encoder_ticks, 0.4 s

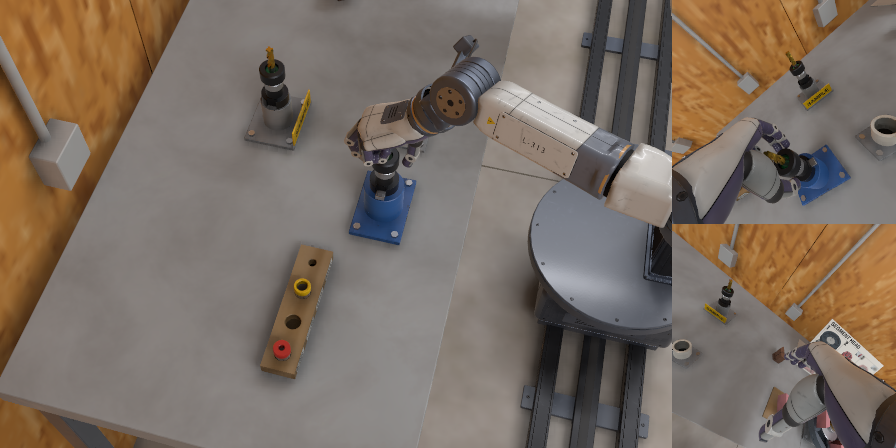R joints 116 16 -89 113 -100 93 -83, 449 37 298, 0 0 -100, 100 0 0, 96, tips 15 -12 123, 21 106 124, 4 106 125, -13 107 122, -28 104 102. L joints 108 86 -110 111 75 -54 27, 511 433 146, -1 0 -100, -100 4 1, 47, tips 15 -16 125, 23 -77 125, 6 -78 125, -10 -41 66, -21 -39 60. Torso joints 729. Camera 366 1176 1184, 15 -50 -85, -97 -26 -2
3368,2227,1041,3337,907,3103,1105,96,15,-12,123,21,106,124,4,106,125,-13,107,122,-28,104,102,3282,3032,792,3306,2899,1429,2357,47,15,-16,125,23,-77,125,6,-78,125,-10,-41,66,-21,-39,60,729

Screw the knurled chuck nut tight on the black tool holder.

3366,2228,1038,3338,905,3101,1106,96,15,-12,123,21,106,124,4,106,125,-13,107,122,-28,104,102,3304,2912,739,3358,2677,1132,3058,47,15,-16,125,23,-77,125,6,-77,125,-10,-41,66,-21,-39,60,731
